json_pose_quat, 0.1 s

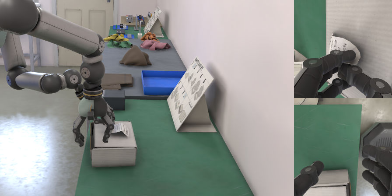R 487 -280 197, 0 0 -100, -100 -6 0, 59, tips 0 -39 145, 23 38 146, 0 38 146, -23 38 147. L 533 1 131, 62 3 -78, -78 -4 -63, 0, tips 0 4 144, 23 9 141, 0 -7 149, -23 12 141. Base. Camera 567 -1405 758, 8 93 -35, 100 -7 4
{"right": {"position": [0.487, -0.280, 0.197], "rotation": [0.000, 0.729, -0.685, 0.001], "gripper": 0.059, "thumb": [0.000, -0.039, 0.145], "index": [0.023, 0.038, 0.146], "middle": [0.000, 0.038, 0.146], "ring": [-0.023, 0.038, 0.147]}, "left": {"position": [0.533, 0.001, 0.131], "rotation": [0.240, -0.685, 0.649, -0.229], "gripper": 0.000, "thumb": [0.000, 0.004, 0.144], "index": [0.023, 0.009, 0.141], "middle": [0.000, -0.007, 0.149], "ring": [-0.023, 0.012, 0.141]}, "base": [0.000, 0.000, 0.000]}

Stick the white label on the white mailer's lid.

{"right": {"position": [0.488, -0.280, 0.197], "gripper": 0.060, "thumb": [0.000, -0.040, 0.145]}, "left": {"position": [0.526, 0.000, 0.118], "rotation": [0.208, -0.696, 0.659, -0.198], "thumb": [0.000, -0.010, 0.138], "index": [0.023, 0.009, 0.140], "middle": [0.000, 0.025, 0.128], "ring": [-0.023, 0.012, 0.140]}}
